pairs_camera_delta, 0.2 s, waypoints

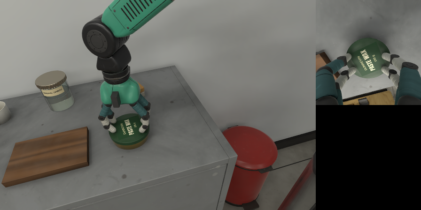R -82 52 572, 7 77 64, 99 -1 -10, 70, tips 19 -47 147, 18 39 146, -18 40 147, -18 -39 146. Camera 447, -7 -77 -64

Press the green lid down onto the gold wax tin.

position x=+1 y=+11 z=+10 rotation rx=+0.0 ry=-0.1 rz=+0.1 grip=+3 thumb thumb_x=+0 thumb_y=+2 thumb_z=+0 index index_x=+0 index_y=+5 index_z=-1 middle middle_x=+0 middle_y=+4 middle_z=+0 ring ring_x=+0 ring_y=-6 ring_z=+0
